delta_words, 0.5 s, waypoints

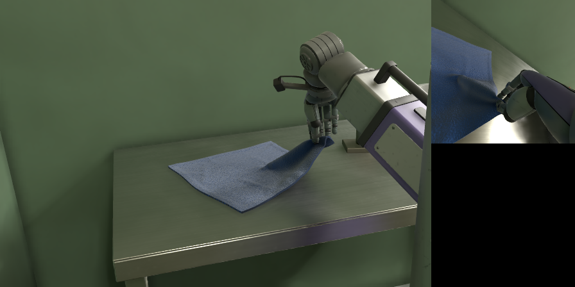R 212 301 908, 7 100 -3, 15 2 99, 1, tips 17 42 119, 21 59 122, 4 57 121, -12 55 120, -28 56 107. Camera 388, -2 31 95, 100 6 0

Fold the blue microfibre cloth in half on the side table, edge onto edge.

R left 13 up 22 away 56 ccw 21 tipleft 1 close 1t499508497i500493498m500499499r500500500l500501500
